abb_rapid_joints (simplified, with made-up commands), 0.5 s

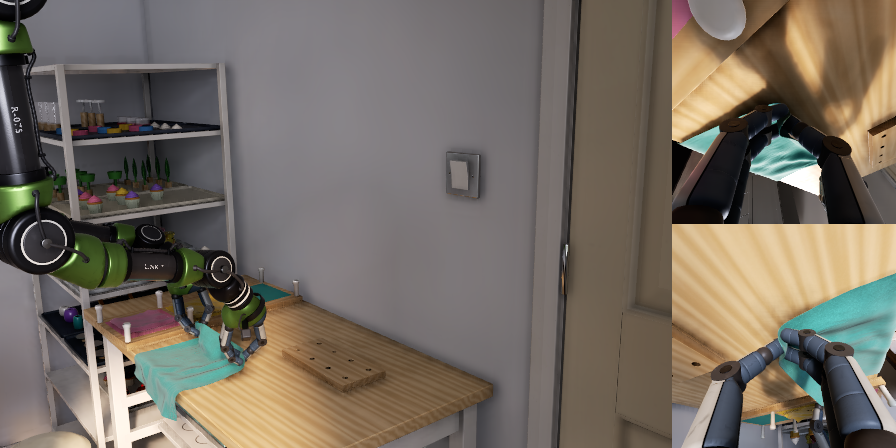R joints -8 -5 80 -8 -36 -139, 487 -128 819, 6 31 -95, -94 35 5, 0, tips 0 -6 143, 12 5 145, -12 5 145. L joints -5 -2 73 57 -42 117, 488 78 819, 5 -31 -95, 77 -59 24, 0, tips 0 4 145, 12 -4 147, -12 -3 147. Torso joints 791. Base. Camera -136 -1302 1383, 59 78 -21, 80 -61 -3
T_ROB_R: MoveAbsJ [-8.4,-4.6,80.3,-8.2,-35.8,-139.0], v10, fine, tool0;
T_ROB_R: g_MoveTo 0.0;
T_ROB_R: Set_thumb [0.0,-6.1,143.2];
T_ROB_R: Set_index [11.5,5.1,144.9];
T_ROB_R: Set_middle [-11.5,4.7,145.3];
T_ROB_L: MoveAbsJ [-5.5,-1.5,73.4,57.1,-41.9,117.0], v10, fine, tool0;
T_ROB_L: g_MoveTo 0.0;
T_ROB_L: Set_thumb [0.0,4.3,145.2];
T_ROB_L: Set_index [11.5,-4.1,147.3];
T_ROB_L: Set_middle [-11.5,-3.4,147.3];
Set_torso [790.8];
Set_base [0.0,0.0,0.0];

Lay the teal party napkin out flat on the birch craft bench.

T_ROB_R: MoveAbsJ [-8.0,-2.2,77.9,-7.1,-35.7,-140.6], v30, fine, tool0;
T_ROB_R: Set_thumb [0.0,-1.1,141.0];
T_ROB_R: Set_index [11.5,1.4,143.3];
T_ROB_R: Set_middle [-11.5,-0.4,143.1];
T_ROB_L: MoveAbsJ [-4.9,1.2,70.6,57.3,-43.0,116.9], v30, fine, tool0;
T_ROB_L: Set_thumb [0.0,-7.1,140.3];
T_ROB_L: Set_index [11.5,6.4,142.4];
T_ROB_L: Set_middle [-11.5,6.2,143.1];
